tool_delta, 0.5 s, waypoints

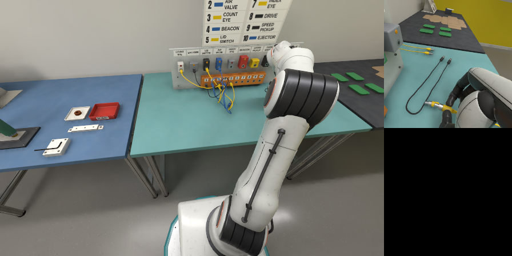R 489 483 702, -4 92 39, 98 12 -18, 1, tips 25 50 154, 26 80 157, 10 65 88, -15 61 80, -31 60 72. Base. Head -8 49. Camera 1386, 0 75 66, 100 0 0

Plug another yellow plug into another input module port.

R490412511518496489499t501509497i502491496m500500500r500500500l501500500 B500500500 E501500
